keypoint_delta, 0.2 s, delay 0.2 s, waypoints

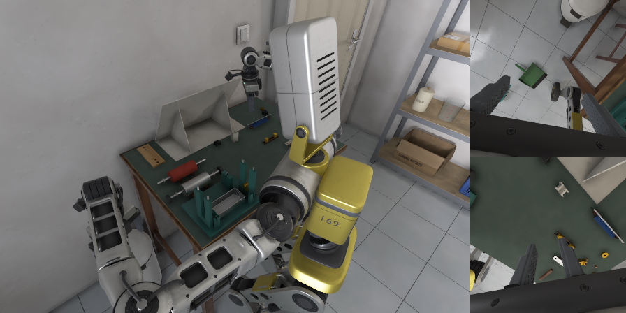R 79 577 1009, 8 100 -1, -11 2 99, 33. L -293 664 405, 0 100 0, 50 0 86, 110. Base. Camera 805, 1 65 76, 100 -2 0

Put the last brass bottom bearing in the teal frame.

R559540581529501529475499507 L500501500 B500500500
